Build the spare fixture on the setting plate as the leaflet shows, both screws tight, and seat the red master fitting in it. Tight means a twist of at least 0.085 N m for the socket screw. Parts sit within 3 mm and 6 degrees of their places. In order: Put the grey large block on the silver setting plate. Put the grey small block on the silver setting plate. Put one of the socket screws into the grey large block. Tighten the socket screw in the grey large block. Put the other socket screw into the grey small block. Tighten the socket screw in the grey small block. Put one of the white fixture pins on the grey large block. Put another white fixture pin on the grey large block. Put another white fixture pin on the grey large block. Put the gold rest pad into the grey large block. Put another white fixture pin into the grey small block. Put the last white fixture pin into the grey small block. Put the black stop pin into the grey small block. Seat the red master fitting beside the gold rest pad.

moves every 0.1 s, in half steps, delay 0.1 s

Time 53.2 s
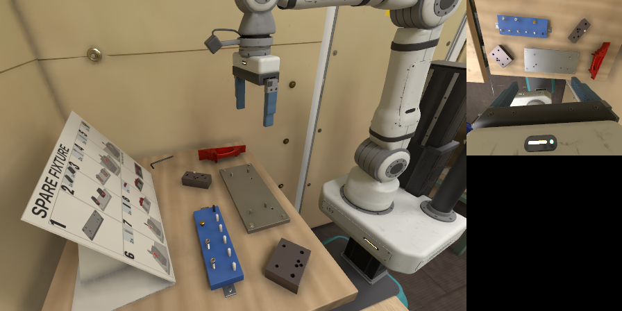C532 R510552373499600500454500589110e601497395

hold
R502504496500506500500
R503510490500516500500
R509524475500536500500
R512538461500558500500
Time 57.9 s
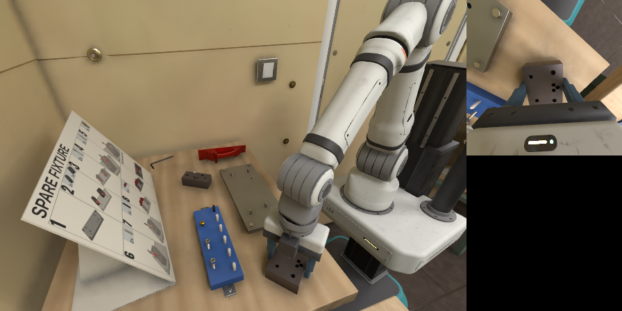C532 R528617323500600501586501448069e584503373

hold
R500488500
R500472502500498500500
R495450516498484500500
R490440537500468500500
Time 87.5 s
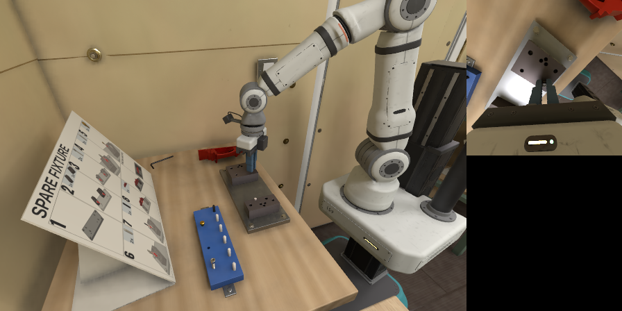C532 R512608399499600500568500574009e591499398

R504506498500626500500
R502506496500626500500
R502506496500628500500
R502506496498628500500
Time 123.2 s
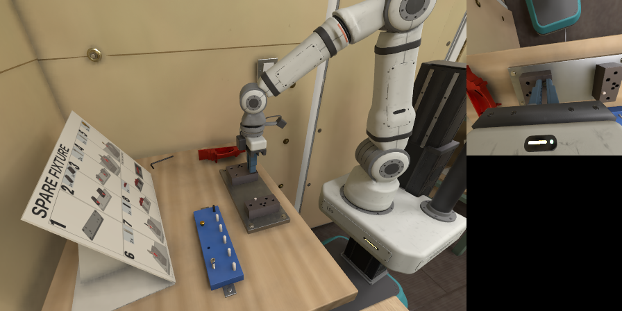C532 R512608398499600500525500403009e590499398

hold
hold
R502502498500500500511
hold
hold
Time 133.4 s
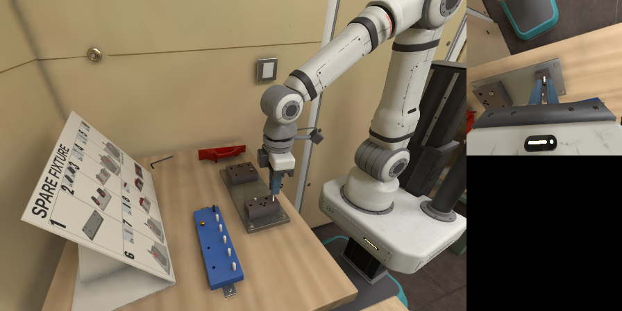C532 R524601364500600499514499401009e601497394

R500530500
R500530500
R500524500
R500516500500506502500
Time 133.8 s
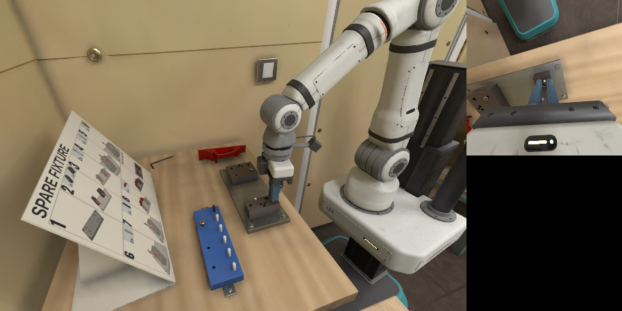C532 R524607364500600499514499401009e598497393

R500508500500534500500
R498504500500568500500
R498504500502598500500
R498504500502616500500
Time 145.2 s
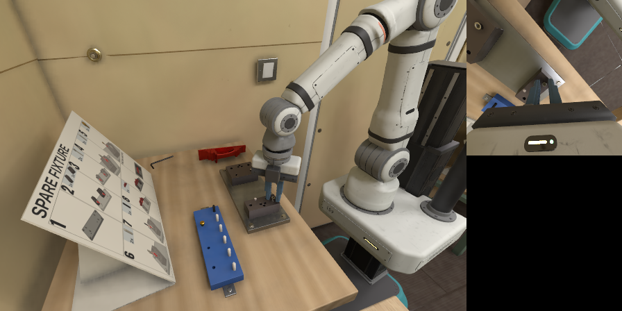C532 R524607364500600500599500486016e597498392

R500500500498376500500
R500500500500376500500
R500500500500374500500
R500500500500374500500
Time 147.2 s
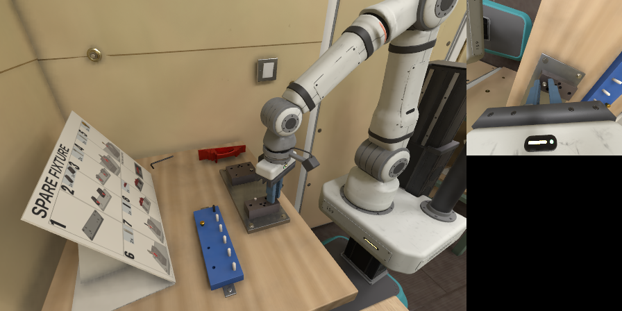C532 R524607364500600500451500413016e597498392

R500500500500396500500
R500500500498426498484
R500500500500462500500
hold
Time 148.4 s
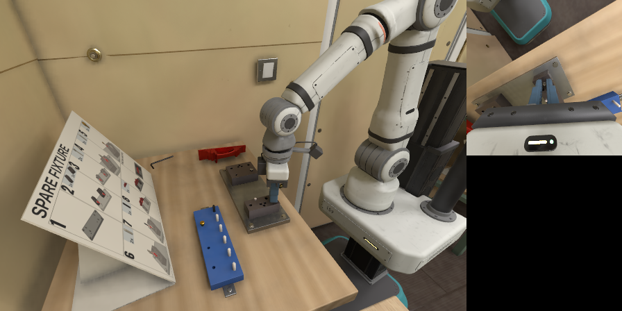C532 R524607364500600500474500404009e597498392

R500500500502624500500
R500500500502626500500
R500500500502626500500
R500500500500626500500
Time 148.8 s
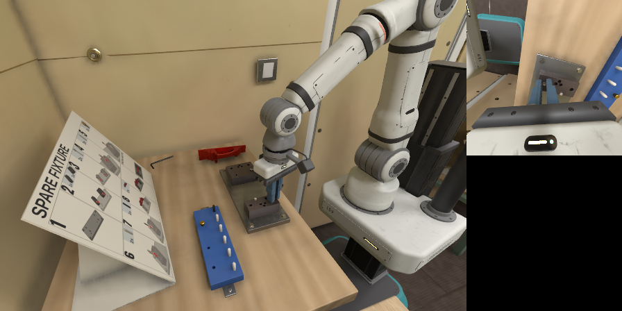C532 R524607364500600500415500447009e597498392

R500500500500626500500
R500500500500626500500
R500500500502624500500
R500500500502624500500
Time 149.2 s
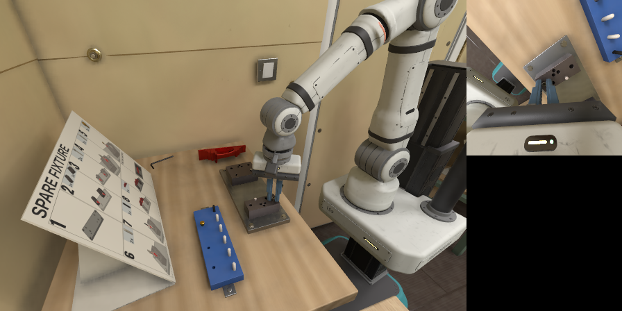C532 R524607364500600500405500531009e597498392

R500500500502626500500
R500500500500626500500
R500500500500626502500
R500500500500626502500
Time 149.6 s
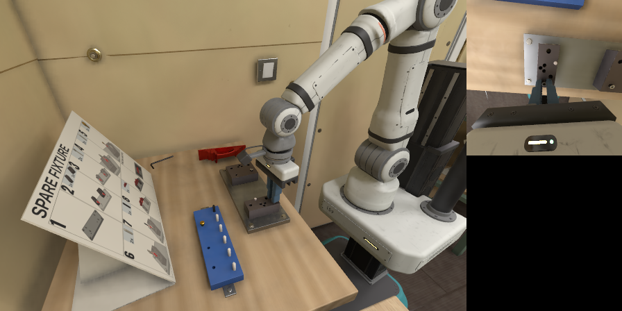C532 R524608364500600500462500593009e597498392

R500500500502626500500
R500500500500626500500
R500500500500624500500
R500500500500624500500
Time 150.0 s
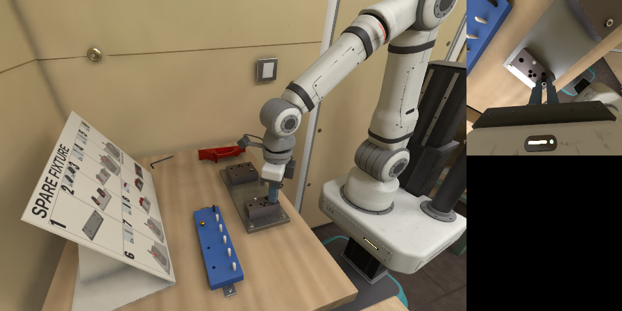C532 R524608364500600500556500583009e597498392

R500500502500626500500
R500500502500626500500
R500500502502626500500
R500500502502626500500
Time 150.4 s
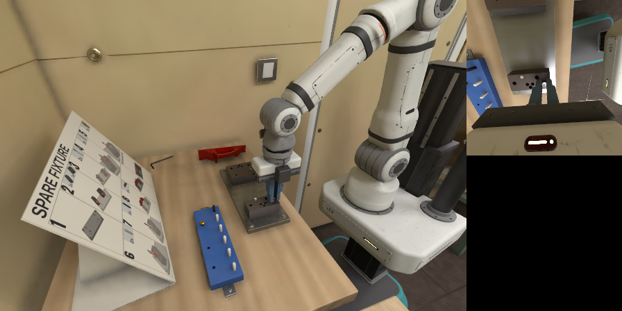C532 R524608364500600499597500522009e597498392

R500500502502626500500
R500500500500618500500
R500500500502604500500
R500500500502574500500
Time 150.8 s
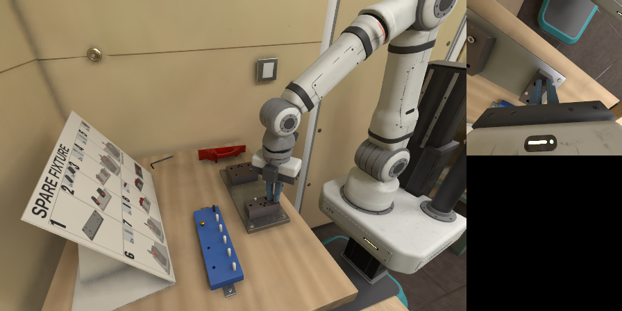C532 R524608364500600499581499441009e597498392

R500500500500536500500
R500500500500510500500
hold
R500500500500500500500
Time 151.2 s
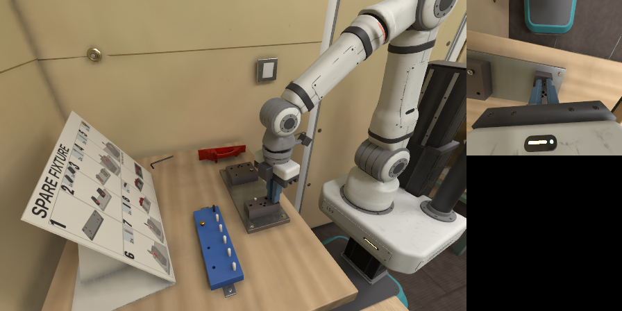C532 R524608364500600500557499418009e597498392

R500500500500500500510
R500500500500500500507
hold
hold
R500500502500494500500
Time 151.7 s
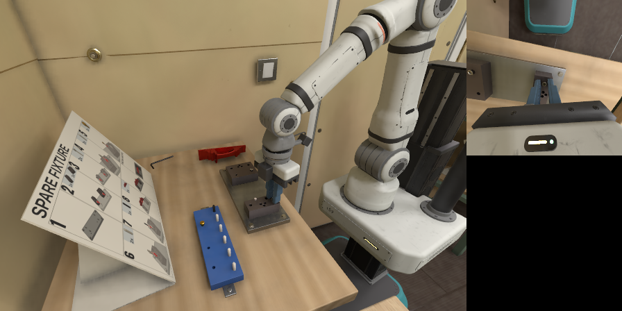C532 R524608364500600500557499418016e597498392

R500500502500466500500
R500500500500434500500
R500500498500402500500
R500500500498384500500
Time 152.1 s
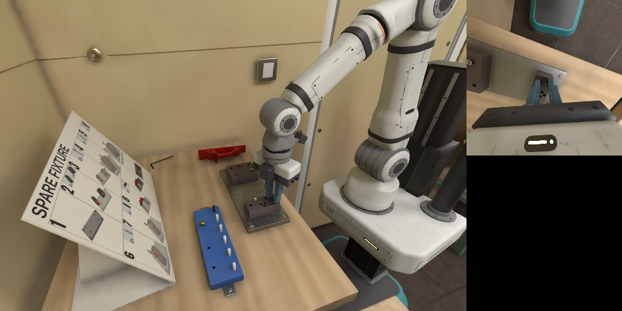C532 R524608364500600500579500438016e597498392

R500498500498376500500
R500498502498376500500
R500500500500374500500
R500500500500374500500
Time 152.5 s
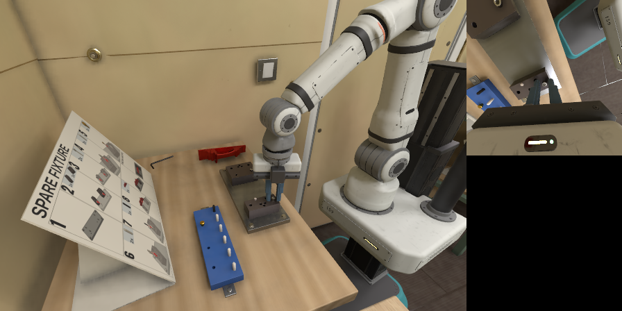C532 R524608364500600500600500508016e597498392

R500500500500374500500
R500500500500376500500
R500500500500376500500
R500500500500374498500
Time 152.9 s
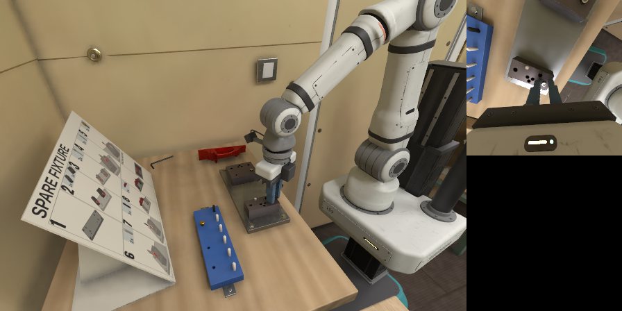C532 R524608364500600500559500581016e597498392

R500500500500374498500
R500500500500374500500
R500500500498374500500
R502498500498374500500
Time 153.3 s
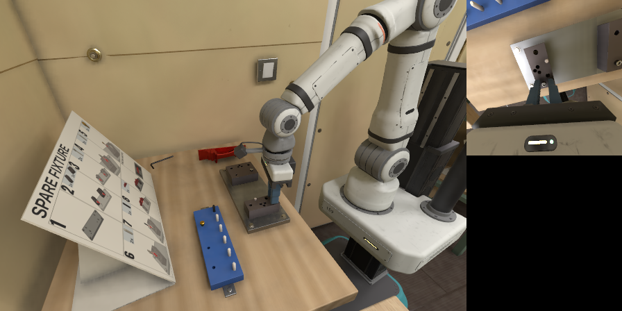C532 R524608364500600501476499597016e597498392

R500500500500376500500
R500500500500376500500
R500500500500374500500
R500500500500374500500
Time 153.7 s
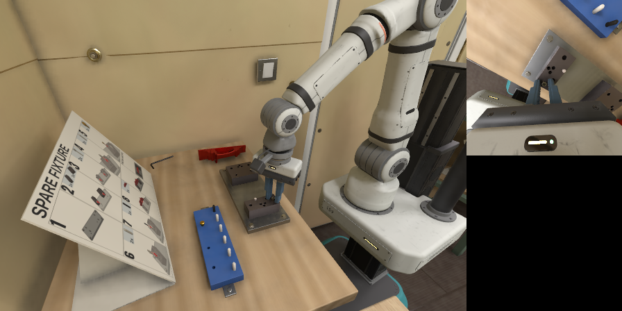C532 R524608364500600500411500545016e597498392

R500500500500374500500
R500500500500374500500
R500500500500374500500
R500498500500376500500
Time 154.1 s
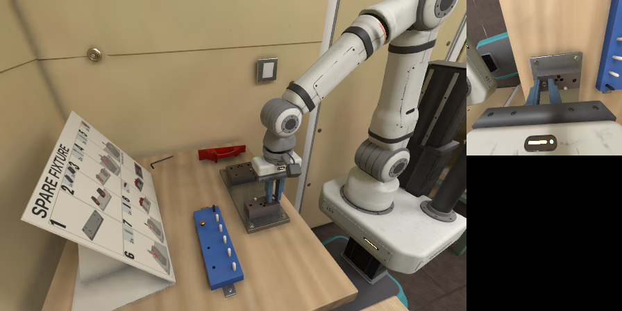C532 R524608364500600500408500460016e597498392

R500498500500376500500
R500500500498378500500
R500500500498388498500
R500500500500408500484
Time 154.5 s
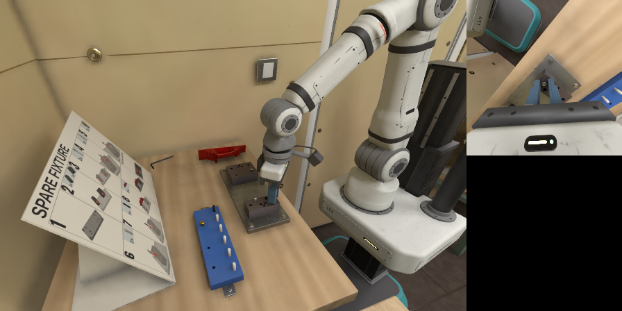C532 R524608364500600500470500405016e597498392

R500500500500444500500
hold
R500500502500496500500
hold
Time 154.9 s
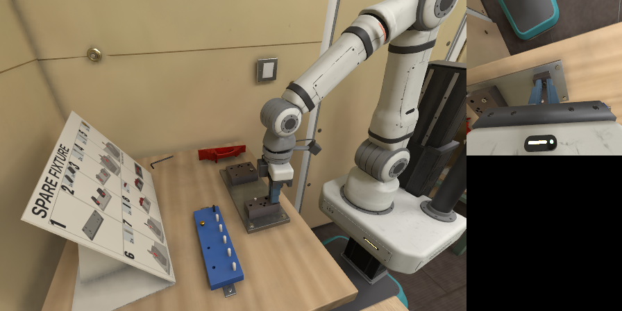C532 R524608364500600500513500401009e597498392

hold
R500500500500506500500
R500500500500534500500
R500500500500568500500
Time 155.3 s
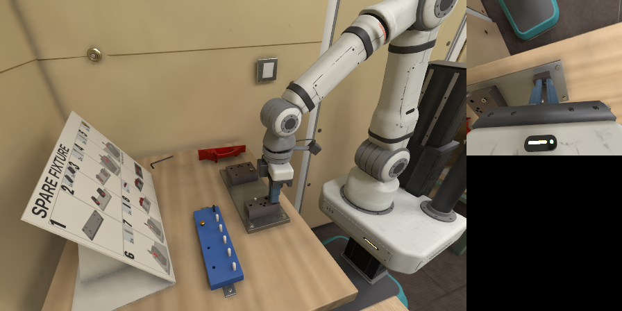C532 R524608364500600500511500401008e597498392

R500500500500598500500
R500500500500614500500
R500500502502624500500
R500500502502626500500
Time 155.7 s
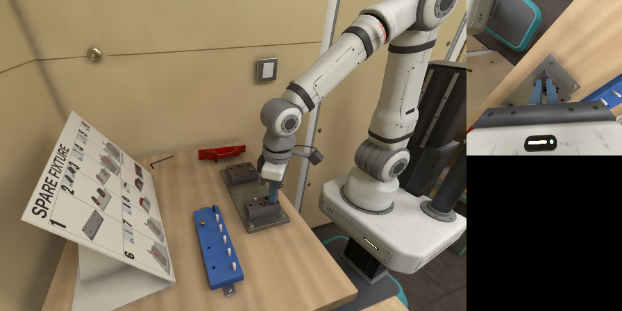C532 R524608364500600499445499416008e597498392

R500500502502626500500
R500500502500624500500
R500500502502624500500
R500500502502626500500
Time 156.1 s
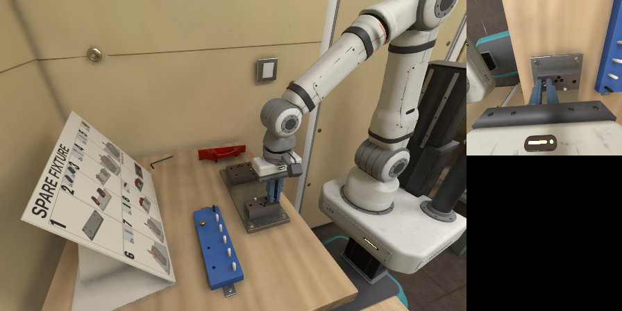C532 R524608364500600500401500488008e597498392

R500500502502626500500
R500500502500626500500
R500500502500626500500
R500500502502626500500
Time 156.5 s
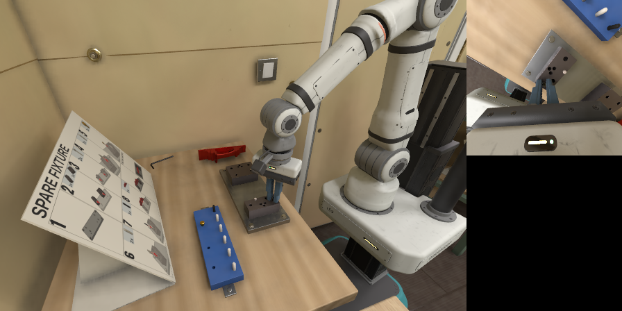C532 R524608364500600500420500560008e597498392

R500500502502626500500
R500500502502624500500
R500500502500624500500
R500500500500626500500
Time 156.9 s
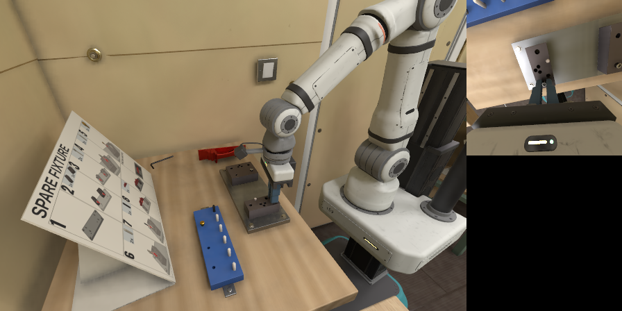C532 R524608364500600500494500600008e597498392

R500500500500626500500
R500500500502626500500
R500500500502626500500
R500500500502626500500
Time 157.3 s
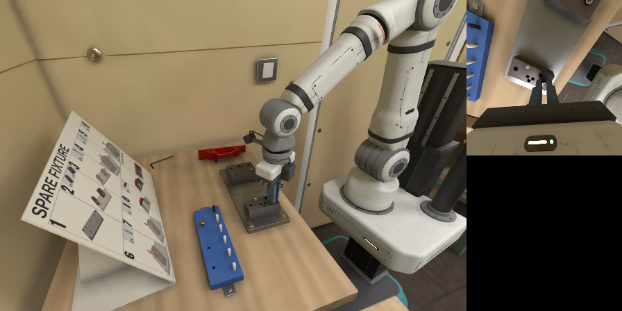C532 R524608364501600500572500569008e597498392

R500500500500626502500
R500500500500624502500
R500500500500624500500
R500500500500624500500
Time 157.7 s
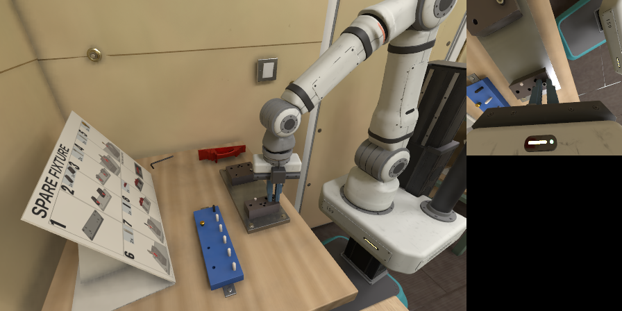C532 R524608364500600500598500480008e597498392

R500500500502612500500
R500500500502592500500
R500500500500556500500
hold
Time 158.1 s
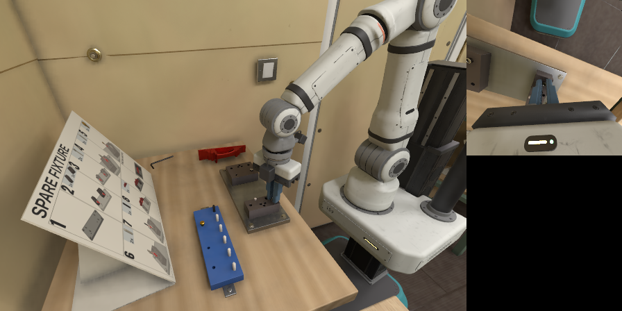C532 R524608364501600500560499420008e597498392

hold
hold
R500500500500500500510
R500500500500500500508
hold
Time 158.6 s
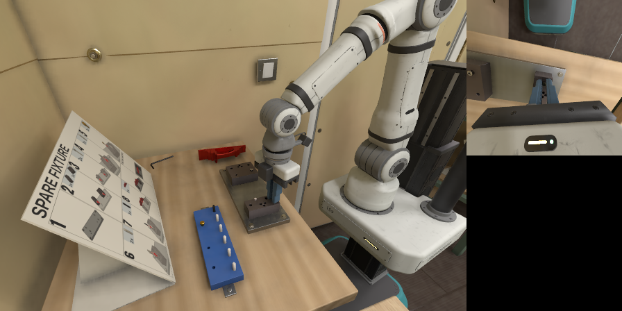C532 R524608364500600499557499418012e597498392

hold
R500500500500482500500
R500500500500450500500
R500500500500416500500
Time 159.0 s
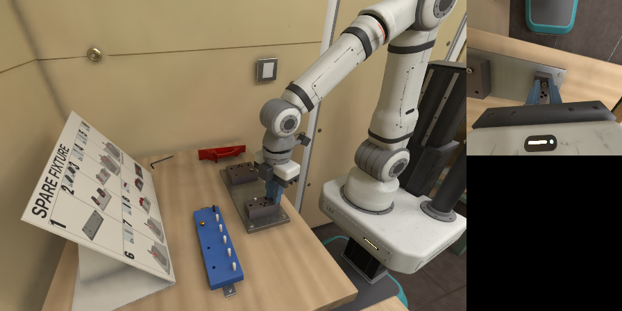C532 R524608364500600499568499427016e597498392

R500500500500392500500
R500498500500380500500
R500498500500374500500
R500500500498374500500
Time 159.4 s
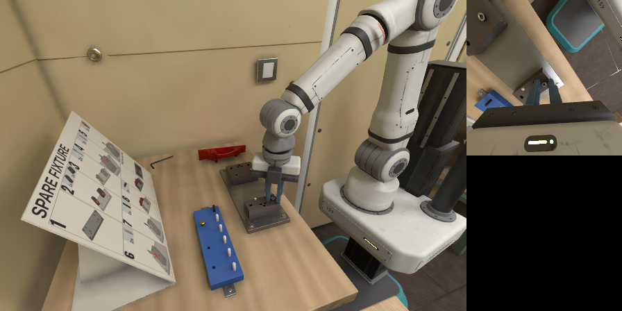C532 R524608364500600500599500486016e597498392

R500500500498374500500
R500500502500374500500
R500500500500374500500
R500500500500376498500
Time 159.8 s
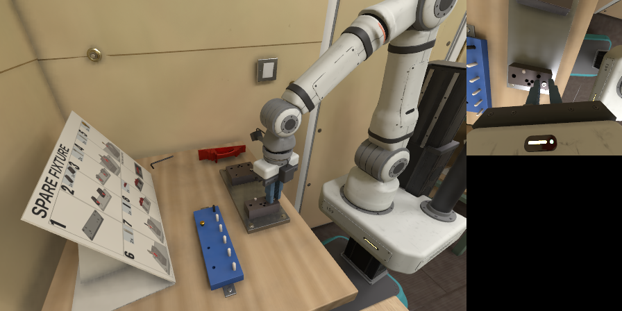C532 R524608364500600500567500575016e597498392

R500500500500376498500
R500500500500374500500
R500500500498374500500
R500498500500374500500
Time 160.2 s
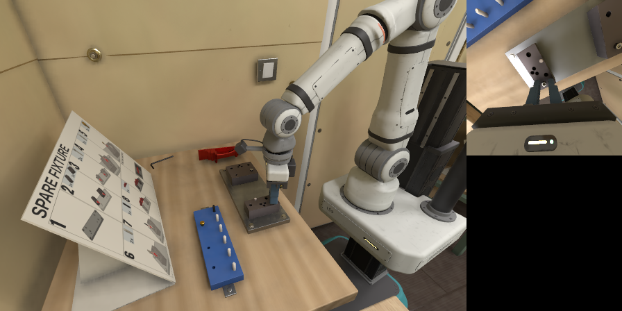C532 R524608364500600500487500599016e597498392

R500500502500374500500
R500500500500374500500
R500500500500376500500
R500500500500376500500
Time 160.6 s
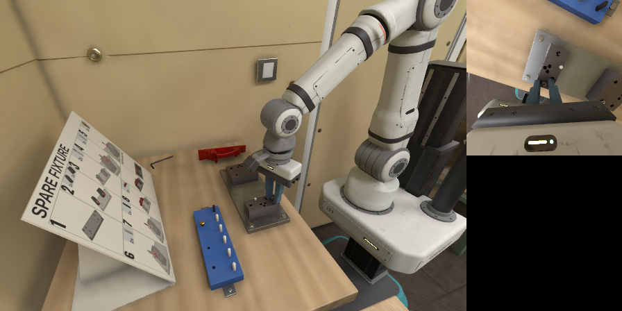C532 R524608364500600500422500563016e597498392

R500500500500374500500
R500500500500374498500
R500500500500374498500
R500500500500374500500
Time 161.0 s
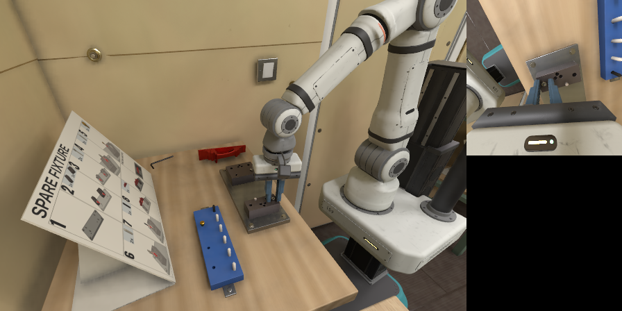C532 R524608364500600500402500481016e597498392

R500498500498374500500
R500498500498376500500
R500500500498376500500
R500500500500382500500
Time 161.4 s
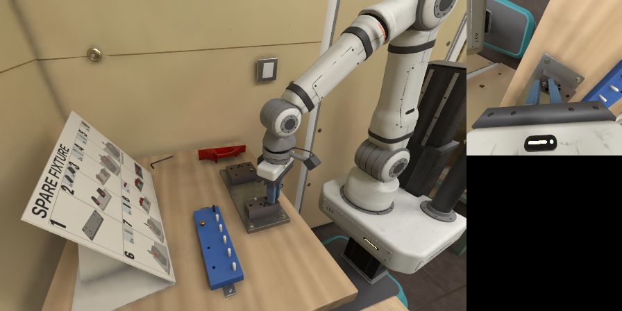C532 R524608364500600500451500413016e597498392

R500500500500396500500
R500500500500426500484
R500500500500462500500
hold
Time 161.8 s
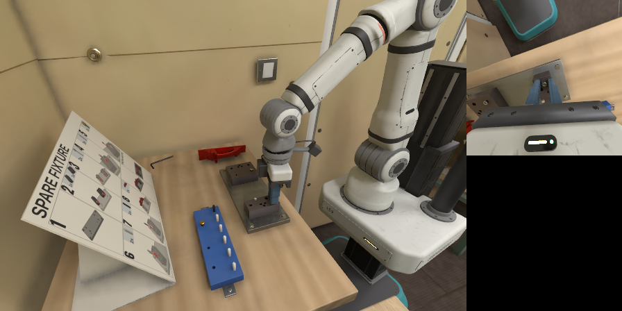C532 R524608364500600500512500401016e597498392

hold
hold
hold
R500500500500518500500
R500500500500550500500
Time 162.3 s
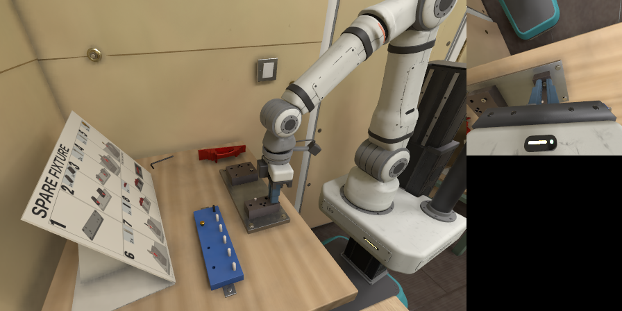C532 R524608364500600500513500401009e597498392

R500500500500584500500
R500500500500608500500
R500500500500620500500
R500500500500626500500
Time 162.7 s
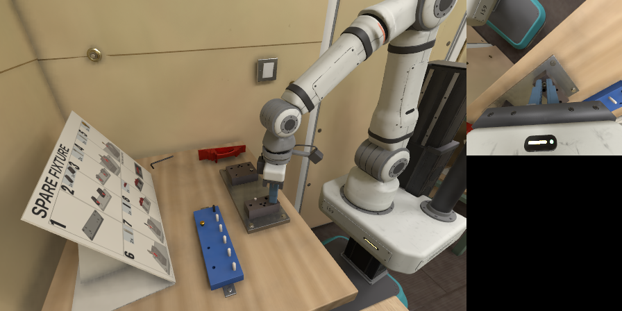C532 R524608364500600500454500411009e597498392

R500500500502626500500
R500500500502626500500
R500500500502624500500
R500500500500626500500
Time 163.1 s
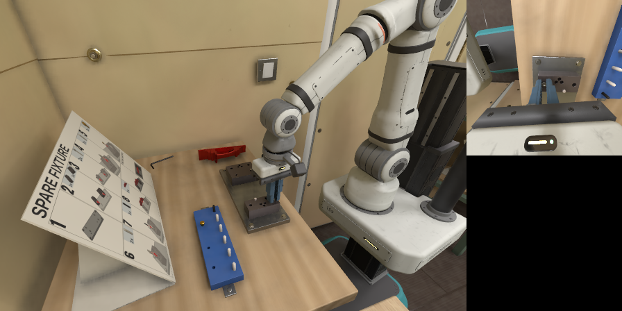C532 R524608364500600500406500467009e597498392

R500500502500626502500
R500500502500626502500
R500500502502624500500
R500500502502626498500
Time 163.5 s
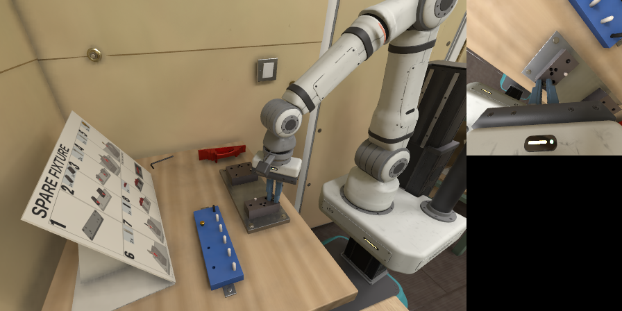C532 R524608364499600500414499551009e597498392

R500500502502626500500
R500500502500626500500
R500500500500624500500
R500500500500624500500
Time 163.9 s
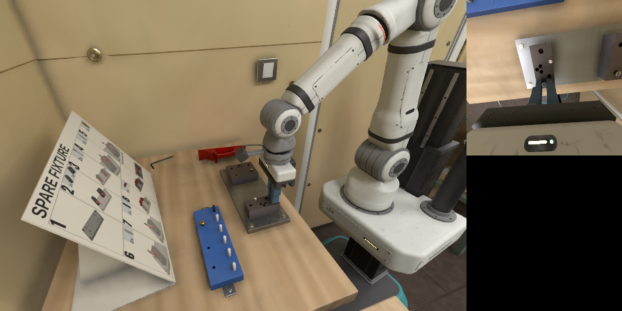C532 R524608364500600500494500600009e597498392

R500500500502626500500
R500500500502626500500
R500500500502626500500
R500500500500626500500
